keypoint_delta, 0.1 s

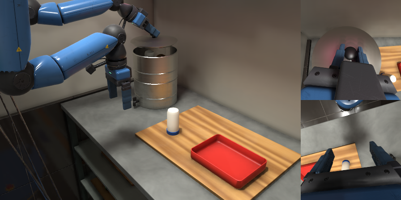R -117 432 856, 0 100 1, -55 0 84, 94. L 10 282 1208, 70 64 32, 41 0 -91, 33. Base. Camera 614, -1 45 89, 100 2 0

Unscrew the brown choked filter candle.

R509491509492503500511498511 L479501496488499528514499470 B500500500
